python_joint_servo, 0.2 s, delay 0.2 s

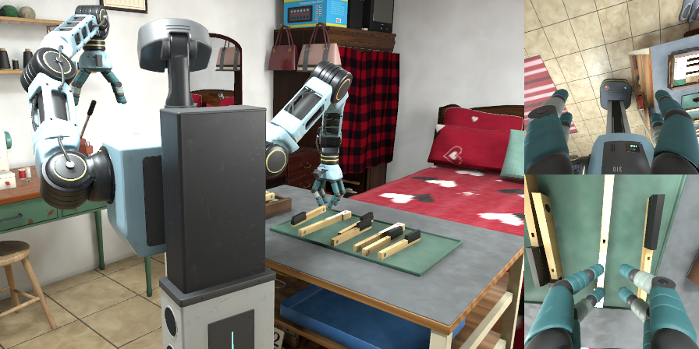R joints 6 137 -59 101 -36 48 120, 242 -613 77, 0 0 -100, 94 34 0, 19, tips 19 -18 131, 19 18 131, -19 17 131, -19 -17 131. L joints 139 2 -111 41 -44 115 -49, 475 60 429, 0 0 -100, 0 -100 0, 112, tips 19 66 131, 19 -66 131, -19 -66 131, -19 66 131. Torso joints 613. Base. Camera -874 406 520, 81 -54 -23, -56 -83 0
right.servo_j([0.107, 2.384, -1.038, 1.768, -0.629, 0.838, 2.101])
right.gripper.move(0.019)
right.move_thumb(0.019, -0.018, 0.131)
right.move_index(0.019, 0.018, 0.131)
right.move_middle(-0.019, 0.017, 0.131)
right.move_ring(-0.019, -0.017, 0.131)
left.servo_j([2.423, 0.039, -1.933, 0.724, -0.764, 2.012, -0.860])
left.gripper.move(0.112)
left.move_thumb(0.019, 0.066, 0.131)
left.move_index(0.019, -0.066, 0.131)
left.move_middle(-0.019, -0.066, 0.131)
left.move_ring(-0.019, 0.066, 0.131)
torso.move(0.613)
base.move(0.000, 0.000, 0.000)

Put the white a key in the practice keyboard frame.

right.servo_j([0.084, 2.356, -1.091, 1.775, -0.613, 0.768, 2.157])
right.move_index(0.019, 0.017, 0.131)
left.servo_j([2.424, 0.040, -1.933, 0.725, -0.764, 2.012, -0.860])
